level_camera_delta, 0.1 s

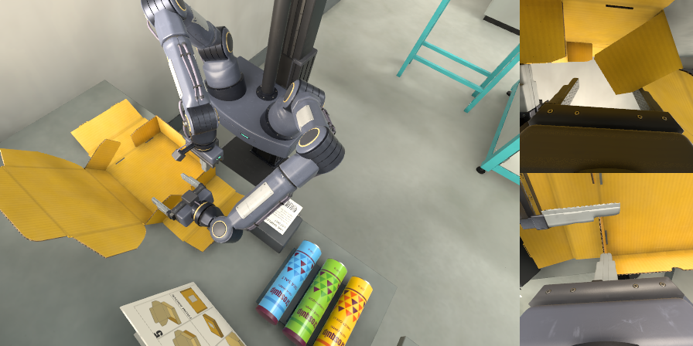R -81 829 529, 0 100 0, -77 0 64, 0. L -172 809 431, -76 22 61, -63 -1 -77, 100. Base. Camera 927, 9 84 53, 99 -11 0

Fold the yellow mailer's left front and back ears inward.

R500507501500500500501 L519511523502501501499 B500500500
